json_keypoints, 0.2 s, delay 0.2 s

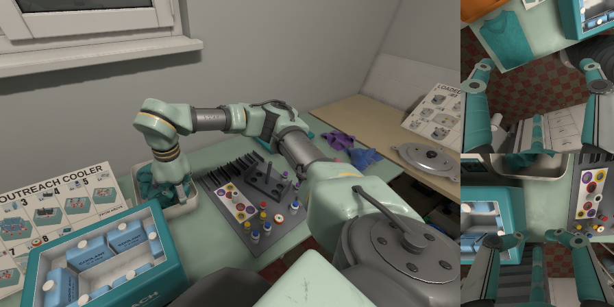R 449 -147 279, -1 0 -100, -62 -79 0, 30, tips 0 -23 146, 20 12 146, -20 12 147. L 413 467 541, 0 0 -100, 0 -100 0, 142, tips 0 82 147, 71 -41 147, -71 -41 147. Base. Head -38 41. Camera 93 -50 731, 59 -46 -66, -62 -79 0
{"right": {"points": [449.8, -147.0, 398.7, 464.6, -127.1, 278.6, 433.8, -166.7, 278.8], "thumb": [0.0, -23.2, 146.5], "index": [20.2, 11.6, 146.4], "middle": [-19.6, 11.7, 146.6]}, "left": {"points": [413.1, 467.3, 660.7, 412.8, 385.9, 541.0, 412.8, 548.0, 540.5], "thumb": [0.0, 82.0, 146.6], "index": [71.1, -41.0, 146.5], "middle": [-71.1, -41.0, 146.5]}, "base": [0.0, 0.0, 0.000], "head": [-0.665, 0.720]}

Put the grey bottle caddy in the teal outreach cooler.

{"right": {"points": [449.2, -175.9, 395.4, 465.4, -157.8, 275.3, 431.8, -193.9, 275.5], "thumb": [0.0, -22.9, 146.6], "index": [19.2, 11.6, 146.4], "middle": [-19.9, 11.8, 146.7]}, "left": {"points": [411.8, 466.4, 661.5, 411.5, 385.1, 541.6, 411.5, 547.2, 541.3]}, "base": [-0.1, -0.2, 0.000], "head": [-0.662, 0.720]}
